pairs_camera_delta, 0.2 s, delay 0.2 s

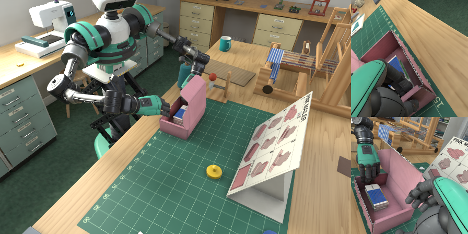R -79 -23 899, 11 37 92, 94 -34 2, 46, tips 15 16 124, 21 78 125, 4 78 125, -12 78 121, -28 89 109. L 54 -88 1176, -3 77 64, 53 -53 66, 3, tips 16 -39 123, 19 -57 125, 4 -57 125, -12 -56 121, -28 -55 109. Base. Camera 1615, 3 -77 -64

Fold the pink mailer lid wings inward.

R: position x=+16 y=-2 z=-26 rotation rx=+9.0 ry=+10.6 rz=+10.9 grip=+1 thumb thumb_x=+0 thumb_y=+0 thumb_z=+0 index index_x=+0 index_y=+0 index_z=+0 middle middle_x=+0 middle_y=+0 middle_z=+0 ring ring_x=+0 ring_y=+0 ring_z=+0 little little_x=+0 little_y=-7 little_z=+1 | L: position x=+0 y=+0 z=+0 rotation rx=+0.0 ry=+0.0 rz=-0.1 grip=-3 thumb thumb_x=+2 thumb_y=-30 thumb_z=-15 index index_x=+1 index_y=+19 index_z=-8 middle middle_x=+0 middle_y=+7 middle_z=-4 ring ring_x=+1 ring_y=+3 ring_z=-1 little little_x=+1 little_y=+1 little_z=+0
